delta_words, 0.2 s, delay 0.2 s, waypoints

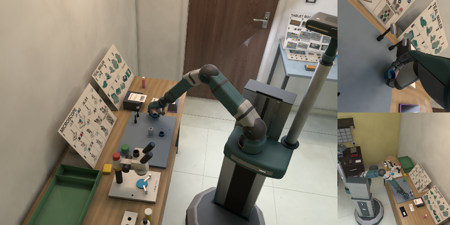R -42 1278 1424, 8 98 15, -88 0 47, 27, tips 15 26 124, 24 68 125, 6 68 125. Base. Camera 1321, 2 66 75, 100 -4 0

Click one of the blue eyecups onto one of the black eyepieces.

R up 16 close 15t502525491i498486496m500487495 B500500500
